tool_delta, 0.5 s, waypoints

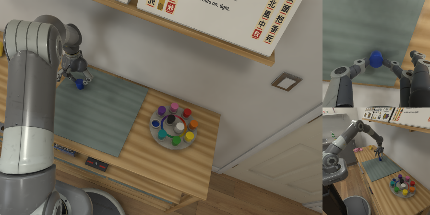R -274 862 687, 0 100 0, -98 0 22, 34, tips 0 -30 175, 30 99 174, 0 27 177, -30 106 172. Base. Camera 926, 16 82 54, 98 -19 0

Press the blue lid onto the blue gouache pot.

R501500507500500500485t500523492i500497501m500466485r500502498 B500500500
